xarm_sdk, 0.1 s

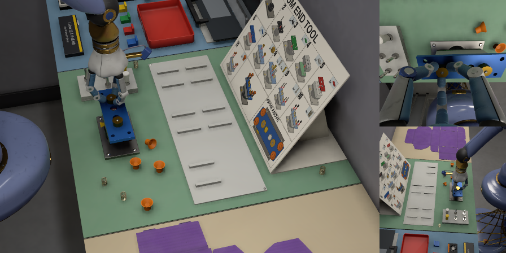R 403 95 93, 0 0 -100, -56 -83 0, 21, tips 0 -18 147, 14 8 146, -19 8 147. Base. Camera 231 -1067 1092, 22 69 -69, 95 -30 0
arm.set_servo_cartesian([402.6, 94.6, 93.5, -179.9, 0.0, -34.1])
arm.set_gripper_position(124)
arm.move_thumb(0.0, -17.7, 146.6)
arm.move_index(14.1, 8.5, 146.1)
arm.move_middle(-19.2, 7.8, 146.7)
base.move(0.0, 0.0, 0.0)

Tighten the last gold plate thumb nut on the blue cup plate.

arm.set_servo_cartesian([401.5, 94.9, 93.1, -179.9, 0.0, -6.8])
arm.set_gripper_position(136)
arm.move_thumb(0.0, -18.7, 146.6)
arm.move_index(14.8, 8.9, 146.0)
arm.move_middle(-20.5, 9.9, 146.6)
base.move(0.0, 0.2, 0.0)
